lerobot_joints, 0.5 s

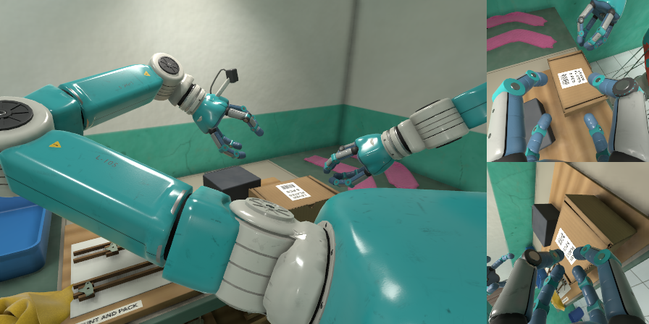R joints 136 34 -104 113 -119 22 125, 410 133 157, 36 70 -61, -83 -7 -56, 20, tips 0 -16 123, 18 0 124, 0 17 124, -15 0 123. L joints 79 107 -58 108 -26 68 -103, 412 323 228, 19 -76 -62, -58 -60 56, 70, tips 0 42 124, 42 0 124, 0 -41 123, -41 0 124. Torso joints 296. Base. Camera -200 258 415, 92 11 -37, 12 -99 0
{"right_j1.pos": 135.7, "right_j2.pos": 34.4, "right_j3.pos": -104.1, "right_j4.pos": 113.1, "right_j5.pos": -119.2, "right_j6.pos": 21.7, "right_j7.pos": 124.6, "right_grip.pos": 16, "right_thumb_x.pos": 0.0, "right_thumb_y.pos": -15.7, "right_thumb_z.pos": 123.1, "right_index_x.pos": 18.4, "right_index_y.pos": 0.0, "right_index_z.pos": 124.0, "right_middle_x.pos": 0.0, "right_middle_y.pos": 17.4, "right_middle_z.pos": 123.7, "right_ring_x.pos": -15.1, "right_ring_y.pos": 0.0, "right_ring_z.pos": 123.1, "left_j1.pos": 79.3, "left_j2.pos": 107.5, "left_j3.pos": -57.6, "left_j4.pos": 107.7, "left_j5.pos": -26.3, "left_j6.pos": 67.8, "left_j7.pos": -103.0, "left_grip.pos": 56, "left_thumb_x.pos": 0.0, "left_thumb_y.pos": 42.0, "left_thumb_z.pos": 123.5, "left_index_x.pos": 41.8, "left_index_y.pos": 0.0, "left_index_z.pos": 123.5, "left_middle_x.pos": 0.0, "left_middle_y.pos": -41.5, "left_middle_z.pos": 123.4, "left_ring_x.pos": -41.1, "left_ring_y.pos": 0.0, "left_ring_z.pos": 123.6, "t1.pos": 295.5, "forward.pos": 0.0, "left.pos": 0.0, "turn_left.pos": 0.0}

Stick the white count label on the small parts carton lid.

{"right_j1.pos": 147.0, "right_j2.pos": 48.8, "right_j3.pos": -110.3, "right_j4.pos": 125.5, "right_j5.pos": -108.1, "right_j6.pos": 16.2, "right_j7.pos": 117.2, "right_grip.pos": 14, "right_thumb_x.pos": 0.0, "right_thumb_y.pos": -16.2, "right_thumb_z.pos": 123.1, "right_index_x.pos": 15.7, "right_index_y.pos": 0.0, "right_index_z.pos": 123.2, "right_middle_x.pos": 0.0, "right_middle_y.pos": 16.1, "right_middle_z.pos": 123.3, "right_ring_x.pos": -15.4, "right_ring_y.pos": 0.0, "right_ring_z.pos": 123.2, "left_j1.pos": 79.3, "left_j2.pos": 107.5, "left_j3.pos": -57.5, "left_j4.pos": 107.6, "left_j5.pos": -26.3, "left_j6.pos": 67.8, "left_j7.pos": -102.9, "left_grip.pos": 56, "left_thumb_x.pos": 0.0, "left_thumb_y.pos": 42.1, "left_thumb_z.pos": 123.5, "left_index_x.pos": 42.2, "left_index_y.pos": 0.0, "left_index_z.pos": 123.5, "left_middle_x.pos": 0.0, "left_middle_y.pos": -42.0, "left_middle_z.pos": 123.4, "left_ring_x.pos": -41.4, "left_ring_y.pos": 0.0, "left_ring_z.pos": 123.6, "t1.pos": 294.6, "forward.pos": 0.0, "left.pos": 0.0, "turn_left.pos": 0.0}
